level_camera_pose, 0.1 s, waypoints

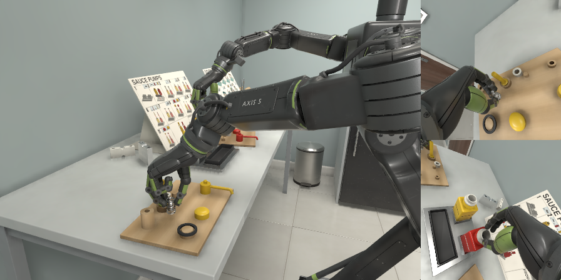R -16 210 1008, 0 100 0, -92 0 -39, 21, tips 16 28 125, 25 64 126, 7 65 125, -10 42 58, -21 40 53. L -86 315 556, 0 100 0, 99 0 -13, 13, tips 15 -31 124, 24 -59 126, 6 -59 125, -10 -41 59, -21 -40 53. Base. Camera 372, 0 31 95, 100 0 0
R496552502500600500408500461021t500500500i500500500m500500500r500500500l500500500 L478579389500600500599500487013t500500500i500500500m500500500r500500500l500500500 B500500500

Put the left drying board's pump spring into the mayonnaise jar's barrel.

R496552502500600500408500462036t500492500i499509500m500508500r500498503l501499502 L479576389500600500599500487000t501493498i499504498m500503499l501500500 B500501500
